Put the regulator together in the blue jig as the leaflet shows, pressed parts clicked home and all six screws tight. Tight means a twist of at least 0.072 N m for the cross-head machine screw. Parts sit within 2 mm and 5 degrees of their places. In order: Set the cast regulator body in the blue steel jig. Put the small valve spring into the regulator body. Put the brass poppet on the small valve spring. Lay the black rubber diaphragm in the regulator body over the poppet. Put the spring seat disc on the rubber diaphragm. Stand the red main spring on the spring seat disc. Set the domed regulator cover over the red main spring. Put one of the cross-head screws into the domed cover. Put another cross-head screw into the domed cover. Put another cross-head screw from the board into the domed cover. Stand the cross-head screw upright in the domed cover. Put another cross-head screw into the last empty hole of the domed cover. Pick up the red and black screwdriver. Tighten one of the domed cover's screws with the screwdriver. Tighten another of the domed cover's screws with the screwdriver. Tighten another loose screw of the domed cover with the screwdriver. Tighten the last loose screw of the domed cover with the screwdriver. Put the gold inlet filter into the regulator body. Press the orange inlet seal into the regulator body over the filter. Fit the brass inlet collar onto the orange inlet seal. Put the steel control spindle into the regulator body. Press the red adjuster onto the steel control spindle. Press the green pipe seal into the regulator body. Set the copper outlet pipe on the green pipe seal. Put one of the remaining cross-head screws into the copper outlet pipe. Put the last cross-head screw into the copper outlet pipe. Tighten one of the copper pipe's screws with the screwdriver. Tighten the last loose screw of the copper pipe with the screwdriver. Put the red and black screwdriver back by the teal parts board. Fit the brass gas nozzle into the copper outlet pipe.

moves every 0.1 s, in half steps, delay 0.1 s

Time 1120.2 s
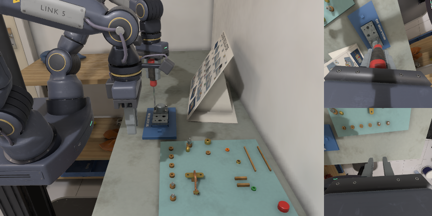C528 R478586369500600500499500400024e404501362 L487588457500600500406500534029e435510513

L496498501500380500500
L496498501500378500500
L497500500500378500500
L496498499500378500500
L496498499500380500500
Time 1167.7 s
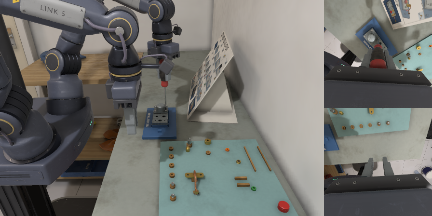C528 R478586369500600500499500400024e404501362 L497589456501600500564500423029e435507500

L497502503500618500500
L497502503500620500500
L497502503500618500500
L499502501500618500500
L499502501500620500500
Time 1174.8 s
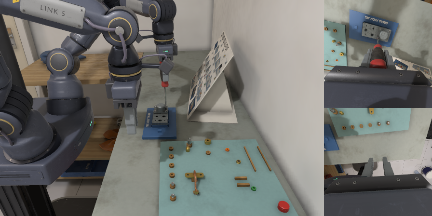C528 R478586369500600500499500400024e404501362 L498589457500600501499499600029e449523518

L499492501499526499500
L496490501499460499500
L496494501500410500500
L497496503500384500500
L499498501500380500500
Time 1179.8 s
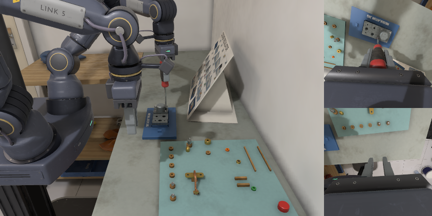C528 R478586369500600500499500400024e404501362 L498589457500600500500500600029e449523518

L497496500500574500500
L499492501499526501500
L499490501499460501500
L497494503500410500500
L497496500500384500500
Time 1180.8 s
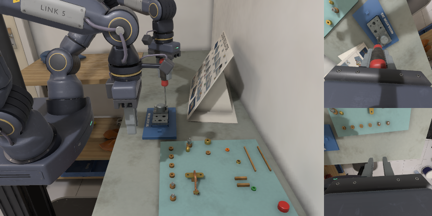C528 R478586369500600500499500400024e404501362 L497588457500600500419500558029e445518515

L496498501500380500500
L497498500499378499500
L496498499499378499500
L497498500500380500500
L497498500500378500500
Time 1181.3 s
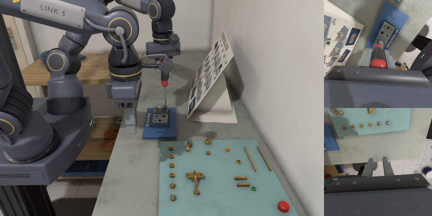C528 R478586369500600500499500400024e404501362 L497588457500600500410500456029e441513510

L497498500500380500500
L496498499499378499500
L499498499499378499500e492492483
L499498499500378500500
L500498500499378501500
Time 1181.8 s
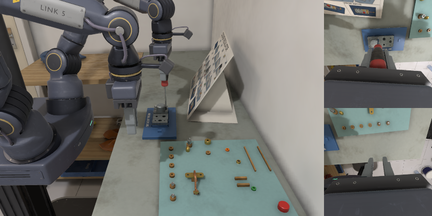C528 R478586369500600500499500400024e404501362 L497588456500600500506500400029e438509504

L499498499499380499500
L499498501499380499500
L499498499500380500500
L500498500500386500500
L499504501500428500500
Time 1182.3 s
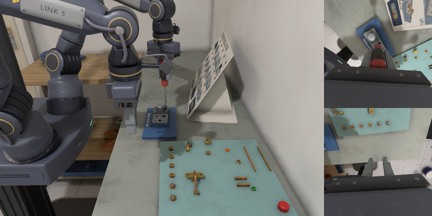C528 R478586369500600500499500400024e404501362 L497588456500600500590500456029e435507498

L497508503
L499508501
L499504501500500500500
hold
hold
L497502500500548500500
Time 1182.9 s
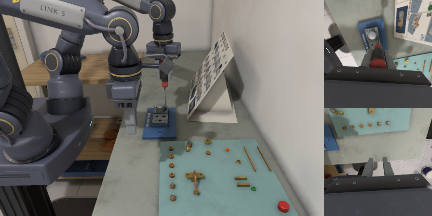C528 R478586369500600500499500400024e404501362 L497589456500600500595500468029e435507498

L496502501500596500500e513510521
L496502501500620500500
L497502503500622500500
L497502503500624500500
L497502503500624500500
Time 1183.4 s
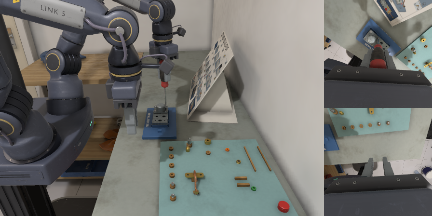C528 R478586369500600500499500400024e404501362 L497589456500600500539500408029e437509503

L497502503500622500500
L497502503500624500500
L499502504500624500500e518518527
L500502503500622500500
L500502503500624500500
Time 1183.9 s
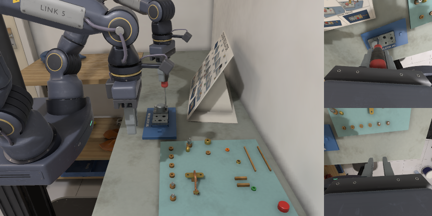C528 R478586369500600500499500400024e404501362 L497589457500600500438501421029e440512508

L500502503500624500500
L500502503500624500500
L499502501500622500500
L500502500500624500500
L500502500500626500500
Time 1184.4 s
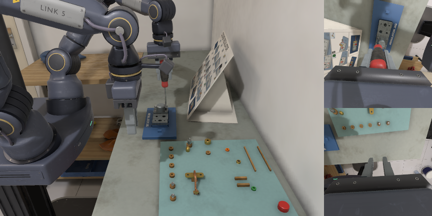C528 R478586369500600500499500400024e404501362 L497589457500600500400500505029e443515512

L500502500500622500500e522528523
L500502500500622500500
L500502500499624501500
L500502500499626501500
L499502499500622500500
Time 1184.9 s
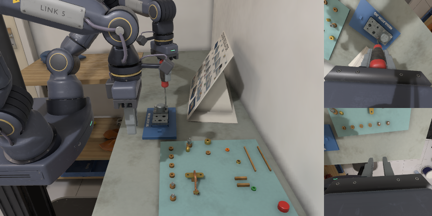C528 R478586369500600500499500400024e404501362 L498589457500600500467500594029e449522517

L499502499500616500500
L499496501500574500500
L499492501499526501500
L497490503499460499500e496494499
L497494503499410499500
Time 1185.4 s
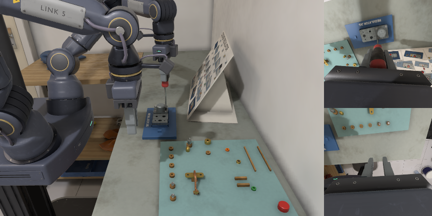C528 R478586369500600500499500400024e404501362 L498589457500600500530500595029e451525519

L497498503500384500500
L499498501500382500500
L497498500500378500500
L496496501500378500500
L494498503500380500500
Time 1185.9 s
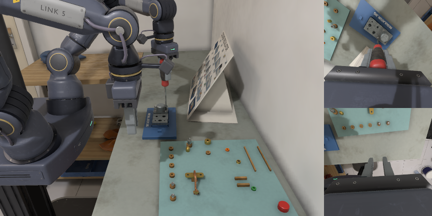C528 R478586369500600500499500400024e404501362 L498588457500600500441500581029e447519516

L496498501500380500500e486484486
L496498501500380500500
L497498500500380500500
L496498499500378500500
L496498499500378500500
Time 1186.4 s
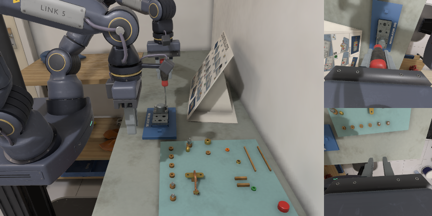C528 R478586369500600500499500400024e404501362 L497588457500600500401500488029e442514511

L497498500500380500500
L497498500500380500500
L497498500499378499500e490490484
L499498499499380499500
L499498499500378500500
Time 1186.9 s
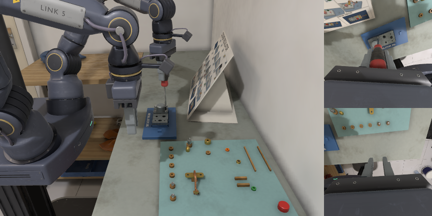C528 R478586369500600500499500400024e404501362 L497588457500600500463500407029e439511506

L499498499500378500500
L499498499500380500500
L497498500500380500500
L500498500499378499500
L500500500499388499500
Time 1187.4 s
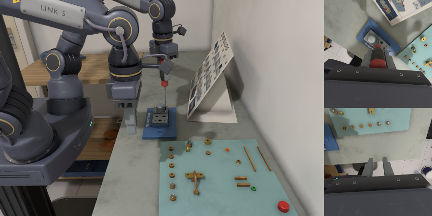C528 R478586369500600500499500400024e404501362 L497588456500600500572500430029e435507500

L499504501500426500500
L499508501500470500500
L499506501
hold
hold
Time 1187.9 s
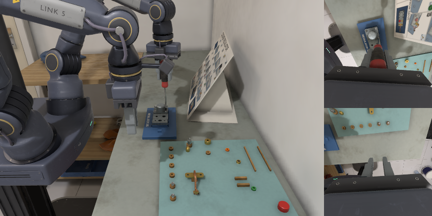C528 R478586369500600500499500400024e404501362 L497589456500600500595500468029e435507498

L497502500500548500500
L496502501500594500500e514510523
L496502501500618500500
L497502503500620500500
L497502503500620500500
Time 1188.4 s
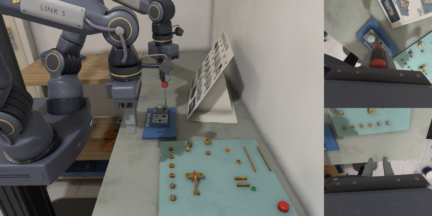C528 R478586369500600500499500400024e404501362 L497589456500600500559500419029e436508501

L497502503500622500500
L497502503500620500500
L497502503500622500500
L500502503500622500500
L500502503500624500500e520518526
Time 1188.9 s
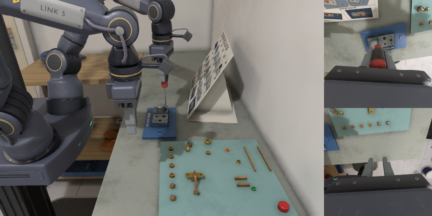C528 R478586369500600500499500400024e404501362 L497589457501600500459500409029e439510506

L500502503500620500500
L500502503500622500500
L499502501500622500500
L499502501500620500500
L499502501500620500500
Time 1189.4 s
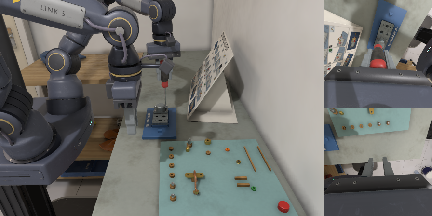C528 R478586369500600500499500400024e404501362 L497589457500600500400500501029e443515512

L501502501500622500500
L501502501499620501500e522528523
L500502500499620501500
L500502500500620500500
L499502499500622500500
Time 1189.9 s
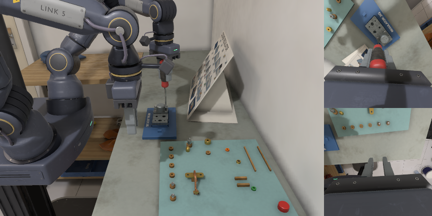C528 R478586369500600500499500400024e404501362 L498589457500600500442500582029e447520516

L499502499500622500500
L497502500500612500500e521530519
L499496501499574501500
L499492501497526500500
L499490501499458499500
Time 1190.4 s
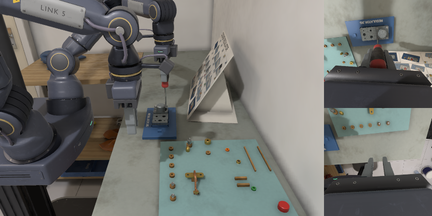C528 R478586369500600500499500400024e404501362 L498589457500600500522500598029e451525520

L496494501500406500500
L496498501500380500500
L497498503500372500500
L497498503500374500500
L496496501500372500500
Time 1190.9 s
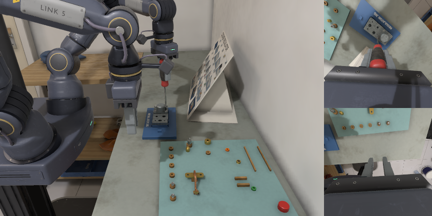C528 R478586369500600500499500400024e404501362 L497588457500600500439500580029e447520516

L496498501500374500500e485482484
L496498501500374500500
L496498501500374500500
L496496499500372500500
L496498499500374500500
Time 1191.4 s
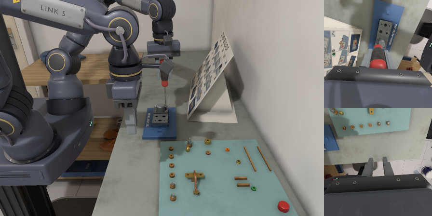C528 R478586369500600500499500400024e404501362 L497588457500600500404500470029e442514510

L497498500499372499500
L497498500499372499500
L497500500500382500500e493492484
L499504499500422500500
L497508500500470500500
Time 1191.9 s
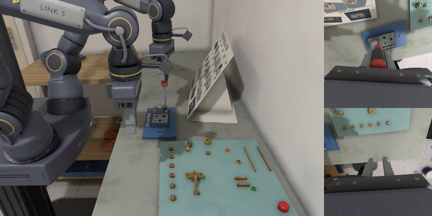C528 R478586369500600500499500400024e404501362 L497589457500600500470500405029e439511506

L497506500
hold
hold
hold
L499504501500522500500
L499504501500544500500
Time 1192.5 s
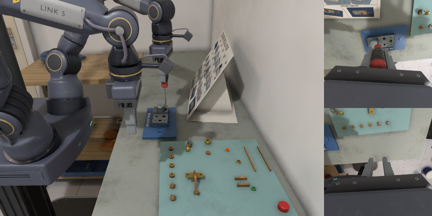C528 R478586369500600500499500400024e404501362 L497589457500600500476500403029e439511506

L499504501499556501500
L499504501499554501500
L497504503500556500500
L497504503500556500500
L499504501500556500500
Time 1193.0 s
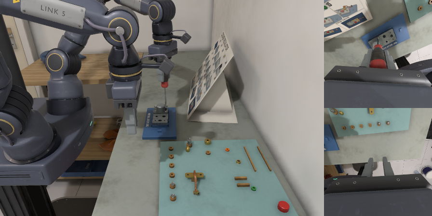C528 R478586369500600500499500400024e404501362 L497589457500600500434501425029e440512508

L499504501500556500500
L499504501500558500500
L499504501500558500500
L499504501500556500500
L499504501500556500500
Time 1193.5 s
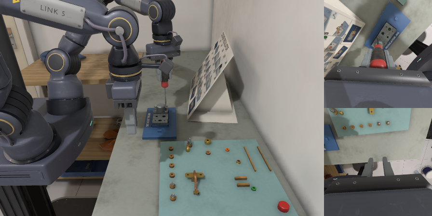C528 R478586369500600500499500400024e404501362 L497589457500600500407500465029e442514510

L500504503499556501500
L500504503499556501500e513514516
L499504501500556500500
L499504501500556500500
L499504501500558500500
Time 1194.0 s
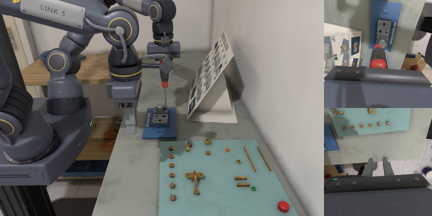C528 R478586369500600500499500400024e404501362 L497589457500600500401500512029e444516513

L499504501500556500500
L499504501500556500500
L499504501500558500500
L499504501500556500500
L499504501500558500500
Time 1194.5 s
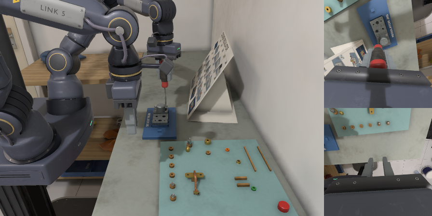C528 R478586369500600500499500400024e404501362 L497589457500600500415500553029e445518514

L499504501500556500500
L499504501500556500500
L499504501500556500500e514518511
L499504501500558500500
L499504501500558500500
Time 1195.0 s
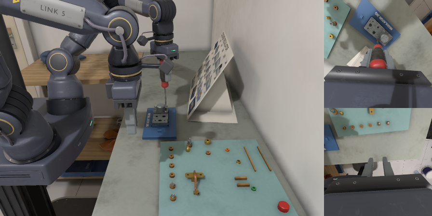C528 R478586369500600500499500400024e404501362 L497589457500600500449500586029e447520516

L499504501500554500500
L499498501500494500500
hold
hold
hold
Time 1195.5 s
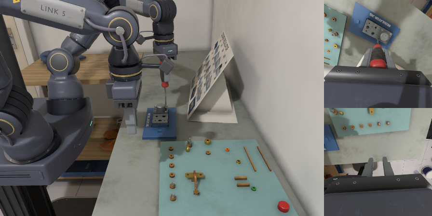C528 R478586369500600500499500400024e404501362 L498589457500600500464500593029e448521517

hold
R513496504 L497496500500494500500
R531496509 L497492500500488500500
R559508517 L497486500500486500500
R582524523 L499482501500486500500
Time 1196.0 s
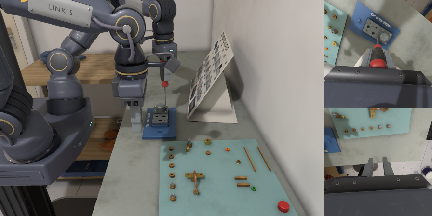C528 R484586371500600500499500400024e410502363 L497588457500600500458500591029e448521517

R595534528 L499474501500480500500
R600538528 L499464501500476500500
R600538528 L496458504500482500500
R597538528 L496458510500488500500
R597540528 L494468525500470500500
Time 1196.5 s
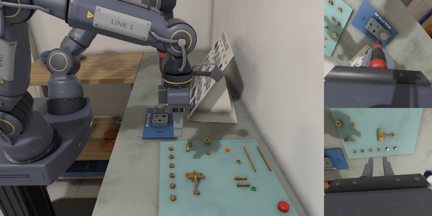C528 R507594377500600500499500400024e431509368 L497581457500600500445500584029e445518516

R596540526 L493480538500444500500
R599540526 L491488548500422500500
R599538526 L491492548500412500500
R597540525 L491492551500408500500
R596548526 L490492555500404500500e463484514
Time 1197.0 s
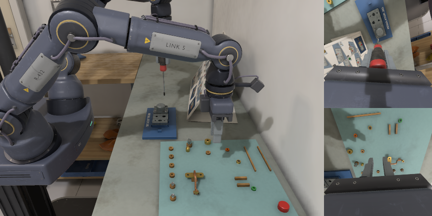C528 R535606384500600500499500400024e459531377 L496577469500600500405500532029e435512519

R585560523 L490494558500404500500e465486515
R565568517 L490496558500406500500
R537562509 L490494558500406500500
R513548502 L488494556500406500500
R501524499 L490494558500404500500
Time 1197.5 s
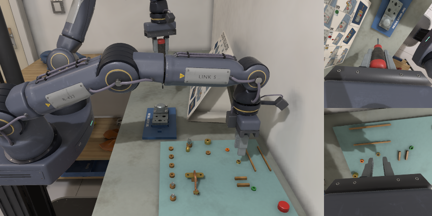C528 R550621388500600500499500400024e472553384 L494575484500600500413500450029e425508521

L488494559500404500500
L490494558500406500500
R497498500 L490494558500406500500
L491494557500406500500
L491494557500406500500
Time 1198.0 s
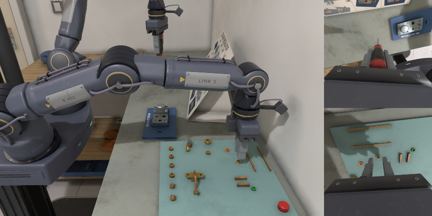C528 R550622388500600500499500400024e472554384 L492575497500600500472500404029e418506522

L491494557500406500500
L490494555500406500500
L490494558500404500500
L490494558500404500500
L490494558500404500500
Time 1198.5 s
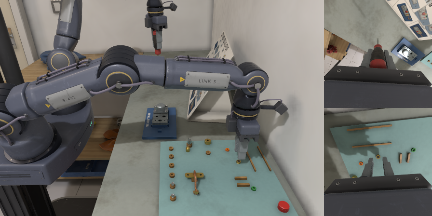C528 R550622388500600500499500400024e472554384 L490574512500600500554500416029e413504522

L488494556500406500500
L490494558500406500500
L491494557500406500500
L490494555500408500500
L490494552501414499500
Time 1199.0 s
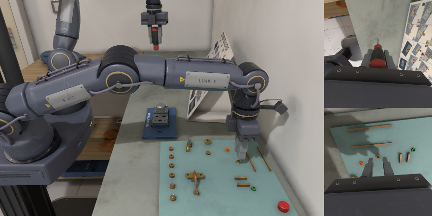C528 R550622388500600500499500400024e472554384 L488573527500600500599500484029e410504522

L491494540501436499500
L494496523500458500500
L496498510500478500500
hold
hold
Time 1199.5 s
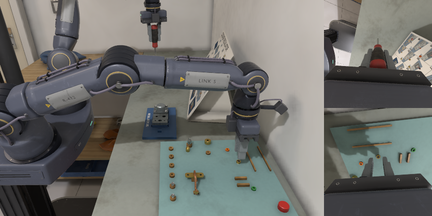C528 R550622388500600500499500400024e472554384 L487572535501600500596500527029e409503522

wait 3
L499496499
hold
hold
L497498497
hold
R497500500
R497512500
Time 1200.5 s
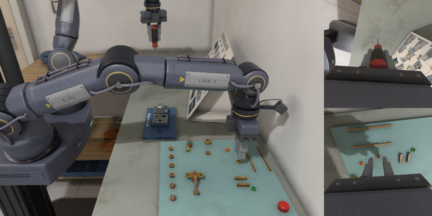C528 R550622388500600500499500400024e472554384 L487572534501600500596499526029e409503522

R496524499
R497530497
R497526497500500500491
R496516499
R496508499
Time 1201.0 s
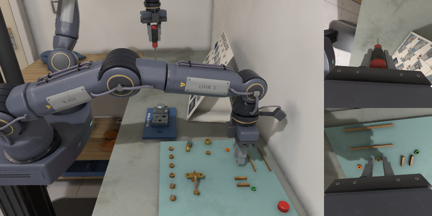C528 R550628388500600500499500400024e472556384 L487572534501600500596499526029e409503522

hold
hold
R499498499500500500491
hold
R497498500
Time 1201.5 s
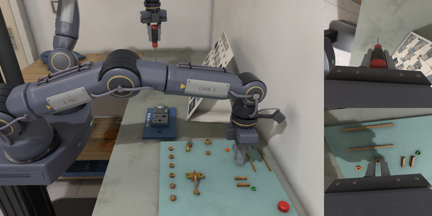C528 R550629388500600500499500400012e472556384 L487572534501600500596499526029e409503522

hold
R497498500
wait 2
R497482500
R497460500
R491430506
R480414517
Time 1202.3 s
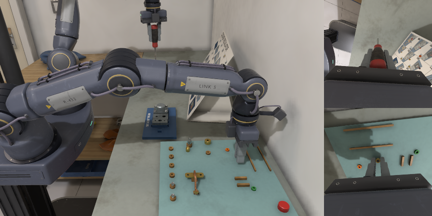C528 R550624388500600500499500400012e471553384 L487572534501600500596499526029e409503522

R459424544500502500500
R436454566
R423482581
R422492583
R422498586
